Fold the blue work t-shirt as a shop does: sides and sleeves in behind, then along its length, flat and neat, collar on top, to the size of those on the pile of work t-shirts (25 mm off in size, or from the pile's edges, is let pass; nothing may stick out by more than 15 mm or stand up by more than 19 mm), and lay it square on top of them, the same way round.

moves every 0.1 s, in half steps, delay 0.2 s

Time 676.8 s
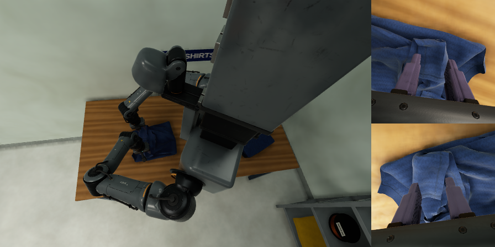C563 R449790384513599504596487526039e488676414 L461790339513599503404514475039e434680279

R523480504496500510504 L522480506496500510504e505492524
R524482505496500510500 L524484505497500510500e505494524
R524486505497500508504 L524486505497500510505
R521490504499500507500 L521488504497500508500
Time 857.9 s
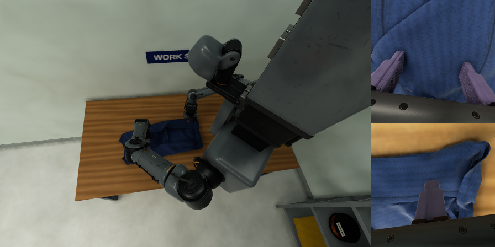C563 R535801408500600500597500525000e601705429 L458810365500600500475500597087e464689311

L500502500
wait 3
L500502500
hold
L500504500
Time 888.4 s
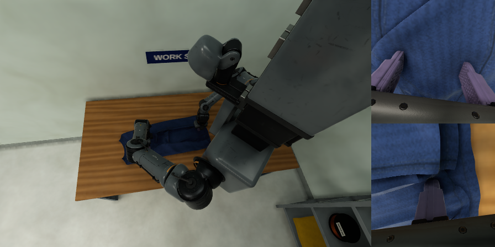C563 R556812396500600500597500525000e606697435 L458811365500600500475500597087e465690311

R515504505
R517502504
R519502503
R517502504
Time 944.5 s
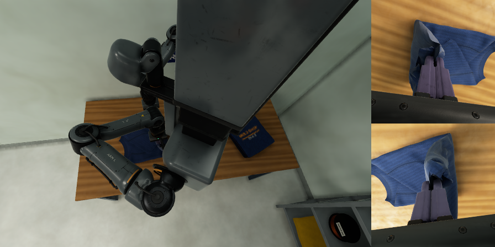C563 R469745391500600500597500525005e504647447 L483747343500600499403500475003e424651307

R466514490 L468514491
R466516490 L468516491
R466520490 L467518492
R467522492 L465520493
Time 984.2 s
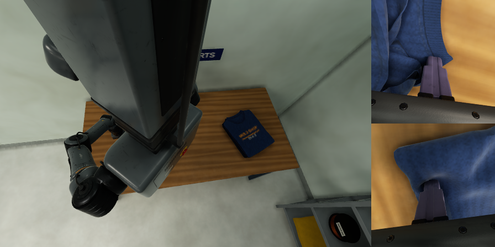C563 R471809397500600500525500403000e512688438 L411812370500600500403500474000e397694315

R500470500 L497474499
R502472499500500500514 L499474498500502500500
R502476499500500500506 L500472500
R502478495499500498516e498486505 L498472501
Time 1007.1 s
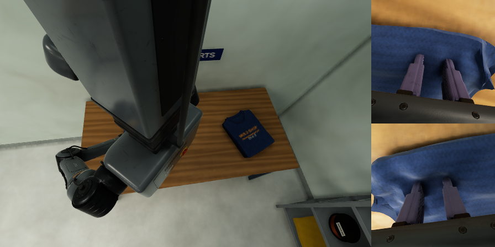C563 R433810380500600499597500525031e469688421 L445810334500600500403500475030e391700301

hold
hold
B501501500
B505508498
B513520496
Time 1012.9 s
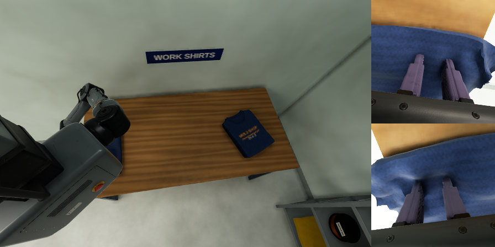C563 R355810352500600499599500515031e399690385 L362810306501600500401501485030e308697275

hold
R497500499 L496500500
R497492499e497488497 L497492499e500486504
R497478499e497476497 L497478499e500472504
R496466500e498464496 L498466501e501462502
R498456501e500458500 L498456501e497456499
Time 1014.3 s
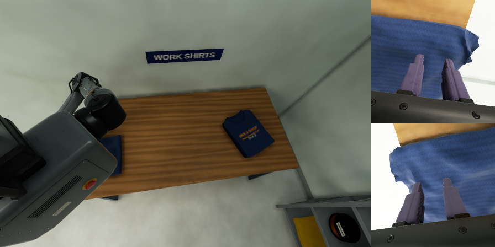C563 R354788352499600499599501515031e399668385 L362788305500600500401500485030e308675275

R500456500e500458500 L500456500e498456501
R500460500e499460498 L500460500e500458500
R500460500e499460498 L500460500e500458500
R500460500e499460498 L500458500e500458500
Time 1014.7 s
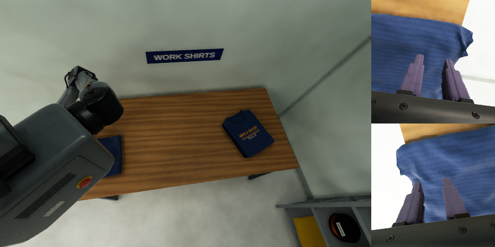C563 R354779352499600499599501515031e399659385 L362779305500600500401500485030e308666275

R500460500e499460498 L500460500e500458500
R500468500e498464494 L500468500e504462498
R499480498e497476493 L502480499e504474500
hold
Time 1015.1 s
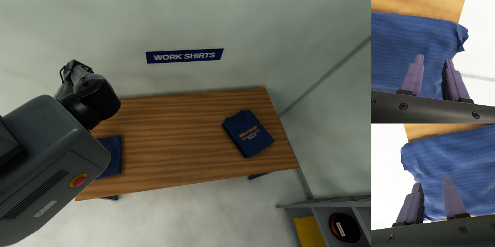C563 R354770352499600499599501515031e399650385 L362770305500600500401500485030e308657275

hold
hold
hold
hold
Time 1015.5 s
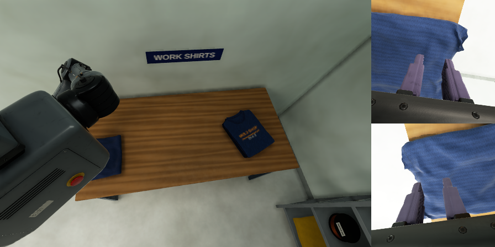C563 R354769352499600499599501515031e398649384 L362769305500600500401500485030e308656275

hold
L503500501499500498500
L510500503500502496500
L519500503501504493500
L528502506500508489500e503512490
L538502508501510487500e505518487
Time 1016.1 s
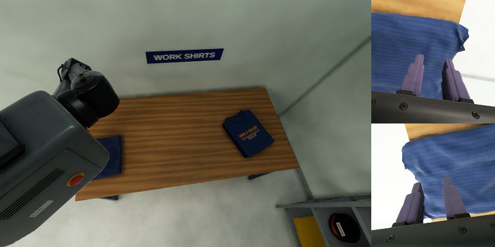C563 R354769352499600499599501515031e399649384 L363769306503600500401503486030e308656275

L549502510503510481500e507520484
L557500513504512479500e508520484
L561498516505516476500e511524480
L566496523510518472500e512528476
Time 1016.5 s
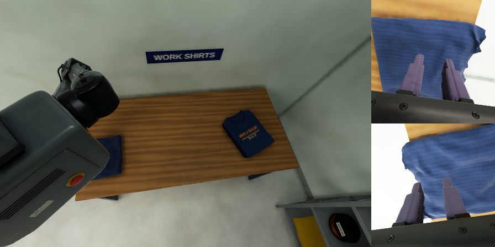C563 R354769352499600499599501515031e399649384 L373770308515599501401515494030e310660272

L571492525514518471500e513530473
L572488529518518469500e514532471
L571484536521518468500e517534467
L566482540526518468500e520534464
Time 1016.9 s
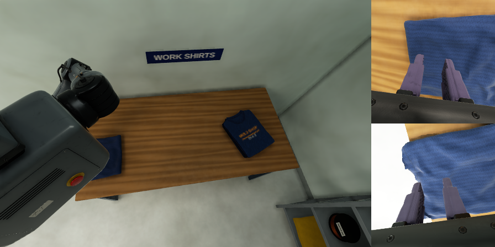C563 R354769352499600499599501515031e399649384 L388769313535593506407535509030e313667267

L559478543533518469500e521534461
L552474548540516471500e523534456
L540472551543514474500e527534454
L528474553547510477500e528534452
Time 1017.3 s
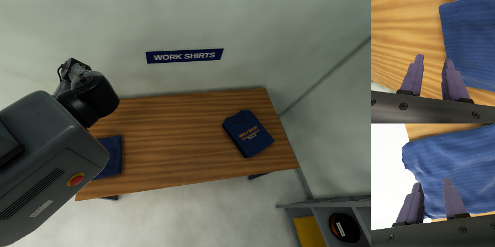C563 R354769352499600499599501515031e399649384 L402764322558580518420551531030e318674259

L515474552553506481500e529534449
L501476549557502487500e530532447
L482480546559498495500e532528446
L469484541560494504500e536526444
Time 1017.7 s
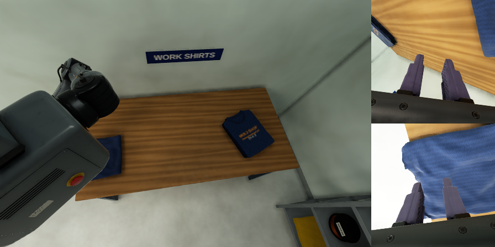C563 R354769352499600499599501515031e399649384 L407758334571558540431546555030e325681248

L455492532560490510500e537522442
L442498522561486518500e537520442
L432500513558482526500e539518441
L425504502554480532500e539514443
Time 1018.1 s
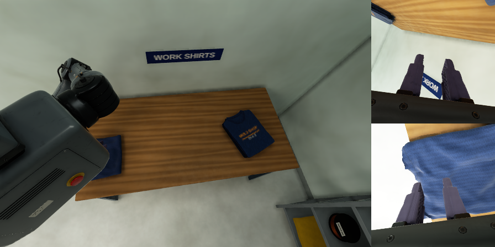C563 R354769352499600499599501515031e399649384 L399756342566538565426515566030e332686236

L423504497552476537500e543512446
L420502494548472543500e549512450
L421498491543468547500e553510455
L423494491540464551500e558508461
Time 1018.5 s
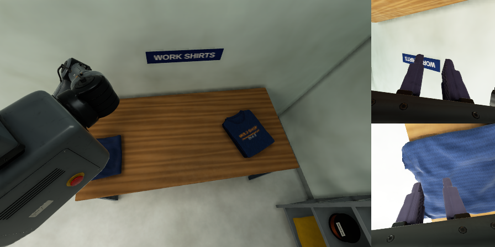C563 R354769352499600499599501515031e399649384 L382756342546521586419470550030e341689224

L425486492535460553500e565508469
L429480495528456551500e574508476
L429474495522450549500e583508486
L429472490515446548500e588506494
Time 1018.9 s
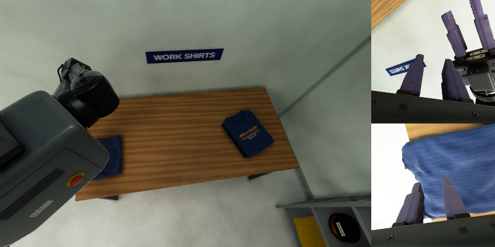C563 R354769352499600499599501515031e399649384 L365754340514507599430430515030e355691217

L431474481507442545500e592500499
L432480472500442541500e593496505
L438488460493444535500e588494509
L446496448487446531500e580490510
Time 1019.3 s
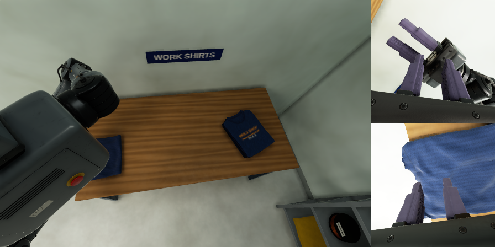C563 R354769352499600499599501515031e399649384 L349749336473496596461409486030e374691216

L457502442483452527500e574486511
L465506441480460521500e563486511
R500500500 L473506444481464517500e553486508
L480506450484472513500e542488509
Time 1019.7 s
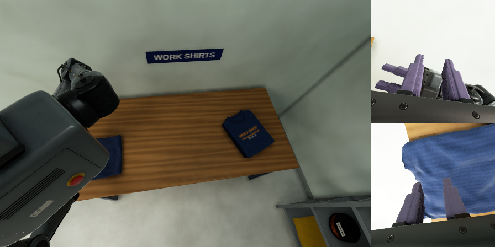C563 R354769352499600499599501515031e399649384 L338749324441496581488402487030e389688218

L488506460487478510500
L490504471490484506500
L496504484494492502500
R500500500
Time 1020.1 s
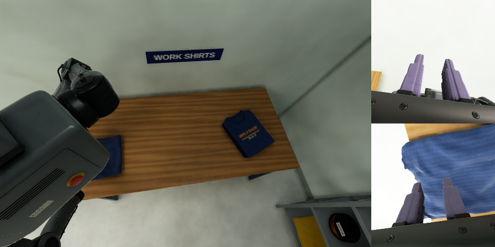C563 R354769352499600499599501515031e399649384 L334750313426499568499400498030e396686219

hold
hold
hold
hold
R498500496
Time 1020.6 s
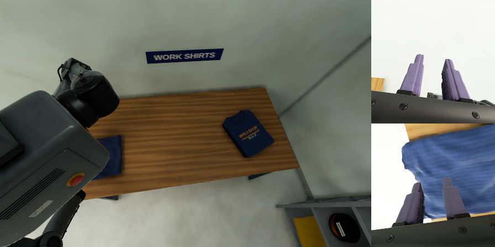C563 R354769352499600499599501515031e399649384 L334751312425500566500400500030e397686219

R497500486494502500500
R491502473488506503500
R487502462484510502500
R481500449478514505500e519524499
R476496441473516507500e528530499
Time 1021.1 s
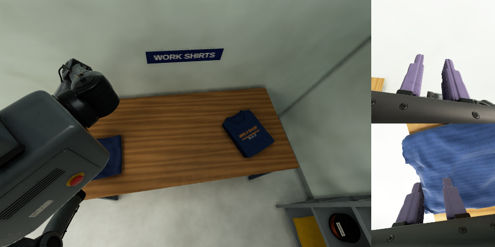C563 R353770347498600492599503511031e399650384 L334751312425500566500400500030e397686219

R472492438466520507500e530532499
R462486438461524510500e533532495
R455480438460526512500e539536495
R450472447456528514500e543540493
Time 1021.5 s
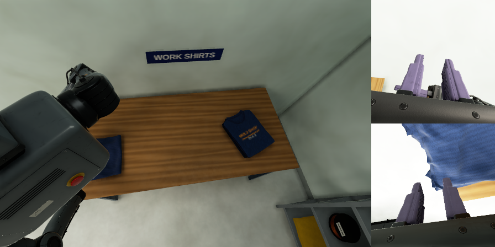C563 R346768333490594468599509494031e406657383 L334751312425500566500400500030e397686219

R445466460455532516500e549542493
R439458477454534521500e554542489
R434452482454532530500e557546481
R430446481457526542500e556552468
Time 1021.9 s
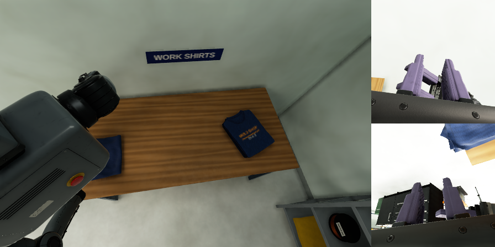C563 R334760324469577444593514467031e416666381 L334751312425500566500400500030e397686219

R427442476464520556500e553558455
R431438479477520566500e550558443
R442440496488526572500e553556433
R456446520499534572500e554552426
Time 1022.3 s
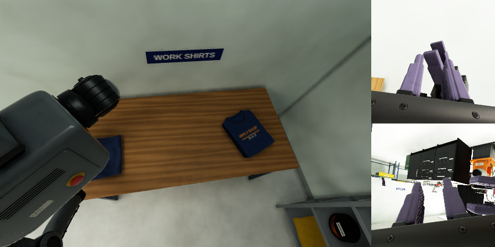C563 R318748319436541436576536446031e427678372 L334751312425500566500400500030e397686219

R476458542509540565500e557548423
R495468552517546558500e556542416
R512476551522552549500e554536411
R525484540525554540500e551530403
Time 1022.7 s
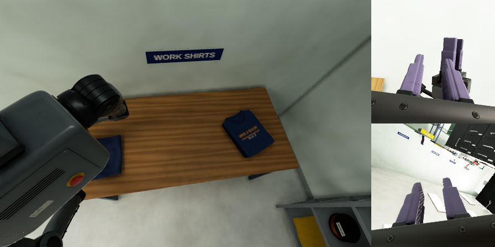C563 R312738327409505459534567434031e439688356 L334751312425500566500400500030e397686219

R534490529527556528500e547524399
R544498529527556517500e544516396
R556508531529556508500e541506399
R568516535530556500500e539500404
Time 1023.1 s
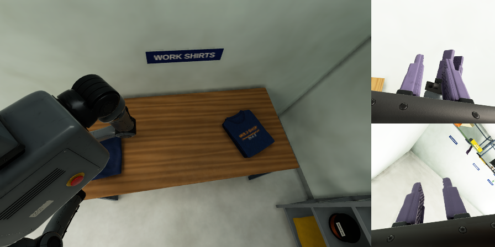C563 R320736335401488498492582444031e450693335 L334751312425500566500400500030e397686219

R577524535529552492500e536494408
R585528532527550487500e532490415
R588530529525546483500e529486423
R588530525524542479500e525484429
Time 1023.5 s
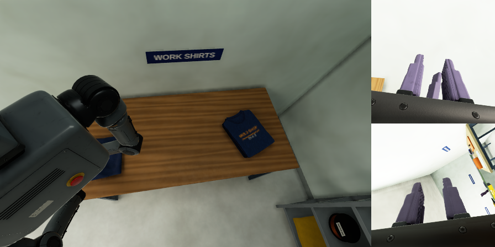C563 R336741343406489533479593470031e458692316 L334751312425500566500400500030e396686219

R586528519521536478500e522482437
R580524515520530479500e517482447
R569522511516526481500
R557516507512520482500
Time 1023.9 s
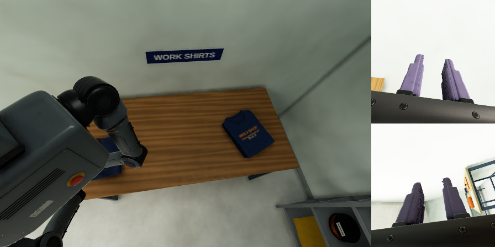C563 R355748348417496556489599492031e464688303 L334751312425500566500400500030e397686219

R545512503509514485500
R530508505505510491500
R513504501503506497500
hold
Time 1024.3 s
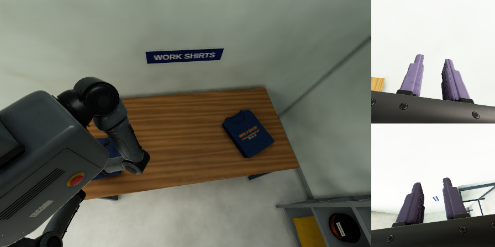C563 R366751349424500565500600500031e466686298 L334751312425500566500400500030e396686219

hold
R500500500
hold
B500501499
B500503496
B499506491
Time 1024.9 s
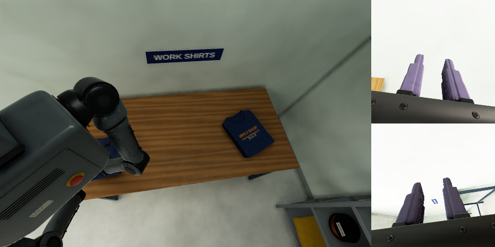C563 R366751349425500566500600500031e466686298 L334751312425500566500400500030e396686219

B499510486
B499514481
B499518476
B498521471
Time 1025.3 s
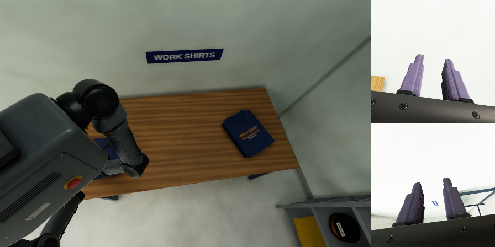C563 R367751348427500568500600500031e464686292 L333751312427500569500400500030e392686217

B498524467
B498527463
B498531458
B498534453
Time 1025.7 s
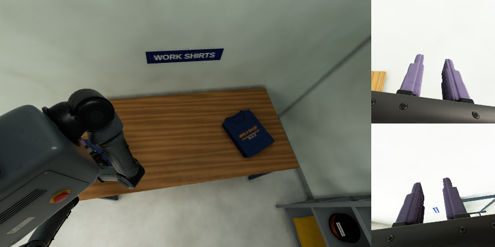C563 R368751344434500575500600500031e459686279 L331751312434500575500400500030e380686211

B498537450
B498540446
B498543442
B499545438
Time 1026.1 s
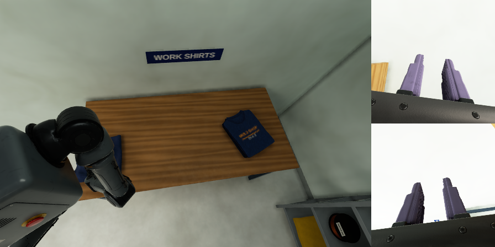C563 R369751338445500584500600500031e449686259 L328751312446500584500400500030e360686204

B499547434
B498549432
B498552429
B498554426
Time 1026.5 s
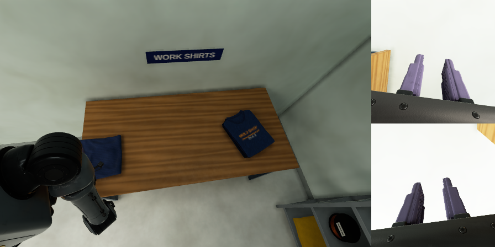C563 R369751331463500593500600500031e432686237 L323751312463500593500400500030e334686201

B498556424
B498557422
B499558420
B499559419
